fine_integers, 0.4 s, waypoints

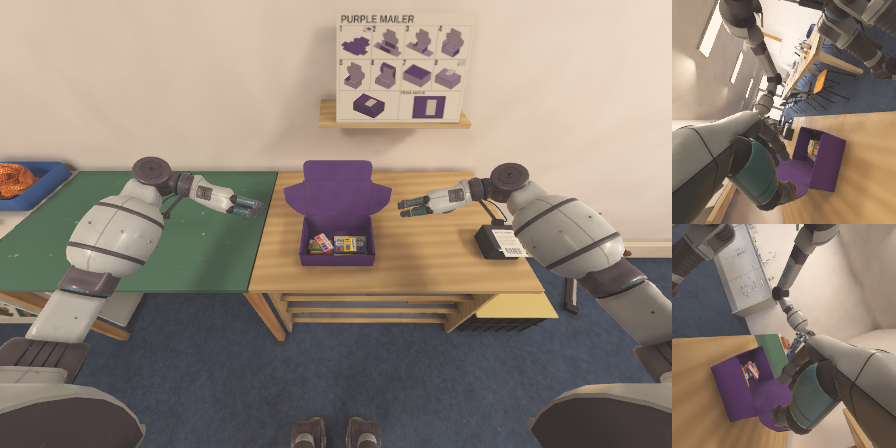R 610 -238 1008, 44 50 -74, -40 85 34, 35, tips 21 30 153, 30 86 155, 6 86 154. L 611 263 1015, 42 -54 -73, 50 81 -30, 35, tips 22 -30 153, 30 -86 154, 6 -86 154. Base. Head 0 50. Camera 107 0 1542, 64 0 -77, 0 -100 0
61039,-23753,100765,-3997,24769,6128,3498,2134,3046,15307,2996,8586,15468,562,8583,15421,61121,26299,101452,5475,24237,-6206,3482,2163,-3045,15293,3003,-8575,15431,586,-8560,15424,0,0,0,-6,8738

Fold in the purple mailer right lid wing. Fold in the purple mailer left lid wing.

66532,-22561,102954,-9333,21265,6050,3407,2132,3033,15307,2994,8591,15466,562,8507,15421,67790,20988,103144,10110,20649,-5848,3490,2163,-3026,15295,3006,-8584,15434,589,-8567,15421,14,-4,0,-6,8738
